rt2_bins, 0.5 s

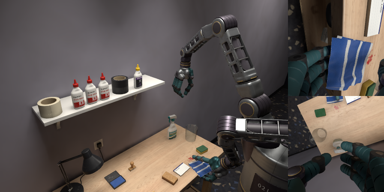R -144 -821 1428, 0 0 -100, 94 -35 0, 24, tips 0 -28 232, 37 25 235, 0 25 234, -37 25 234. L -32 -455 867, 0 -59 -81, -1 -81 59, 126, tips 0 139 223, 37 -15 235, 0 -16 235, -37 -16 235. Camera 1111 103 2103, -60 -68 -42, -75 66 -1

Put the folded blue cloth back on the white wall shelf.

0 128 128 128 128 128 128 224 128 128 128 128 128 128 128 128 128 128 128 128 127 130 142 128 128 128 96 128 128 128 128 128 128 128 128 128 128 128 128
